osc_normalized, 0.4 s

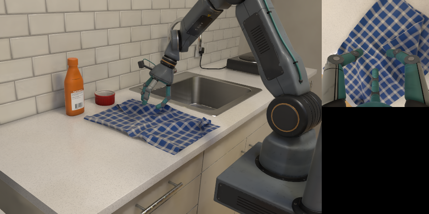R 579 11 998, 21 37 -90, 27 -91 -31, 61, tips 0 -41 147, 32 19 147, -32 19 147. Camera -139 882 1412, 56 -74 -36, -78 -62 5

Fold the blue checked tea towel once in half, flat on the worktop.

[0.129, -0.062, -0.027, -0.036, -0.409, 0.175, 0.27, 0.000, 0.043, -0.001, 0.022, 0.017, 0.004, -0.022, 0.016, 0.004]
